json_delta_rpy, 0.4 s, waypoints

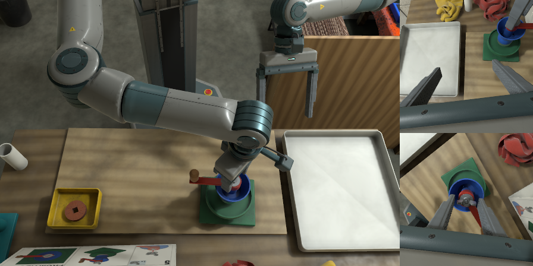R 706 -64 201, 0 0 -100, 48 -88 0, 52. L 599 121 235, 58 -12 -80, -20 -98 0, 116. Base. Camera 953 -262 958, -45 19 -87, 34 94 2

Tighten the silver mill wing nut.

{"right": {"position": {"x": -0.1, "y": 0.6, "z": -0.6}, "rotation": {"roll": 0.0, "pitch": 0.2, "yaw": 0.0}, "grip": 0.23}, "left": {"position": {"x": 0.7, "y": 0.7, "z": -0.5}}, "base": {"forward": 0.0, "left": 0.2, "turn_left": 0.0}}
